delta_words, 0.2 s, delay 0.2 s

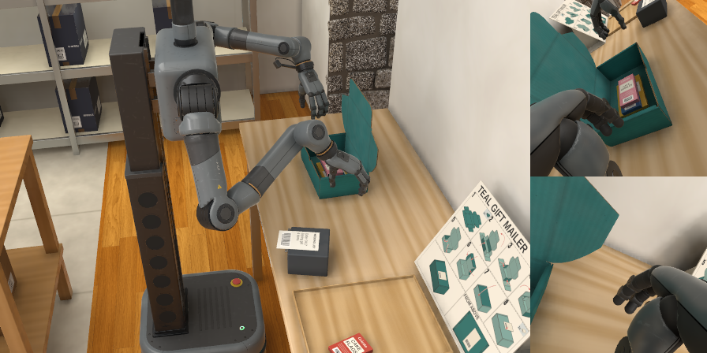R 215 1102 1520, 3 100 9, 98 -1 -19, 69, tips 17 4 124, 27 89 125, 6 89 125, -16 89 121. L 124 1080 1941, 0 100 1, -47 -1 88, 72, tips 17 -2 124, 28 -91 125, 6 -91 125, -17 -91 121. Base. Camera 2021, -2 57 82, 100 3 0

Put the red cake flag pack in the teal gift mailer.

R left 4 down 1 near 100 tipnear 2 cw 10 tipleft 1 open 3t500499500i500501500m500502500r500501500 Lt500500500i500500500m500500500r500500500 B500500500
